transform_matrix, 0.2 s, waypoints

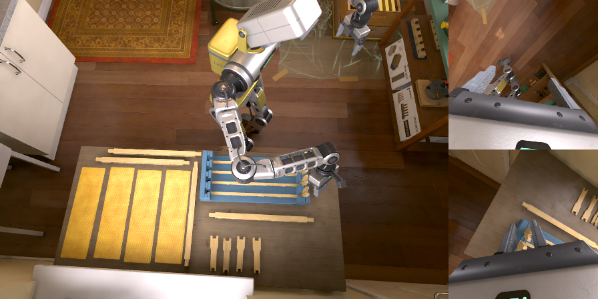R 540 -297 212, 30 -33 -90, -32 -92 23, 30. L 329 360 250, 0 0 -100, 87 -50 0, 110. Base. Camera 378 -642 1293, -22 25 -94, 83 55 -5
right matrix: 0.900 -0.317 0.300 0.540 -0.214 -0.919 -0.330 -0.297 0.380 0.233 -0.895 0.212; gripper: 0.030
left matrix: 0.498 0.867 -0.001 0.329 0.867 -0.498 -0.001 0.360 -0.001 0.000 -1.000 0.250; gripper: 0.110
base: 0.000 0.000 0.000

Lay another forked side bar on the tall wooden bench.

right matrix: 0.835 -0.468 0.291 0.533 -0.361 -0.863 -0.352 -0.299 0.416 0.189 -0.890 0.210
left matrix: 0.498 0.867 -0.001 0.329 0.867 -0.498 -0.001 0.360 -0.001 -0.001 -1.000 0.250
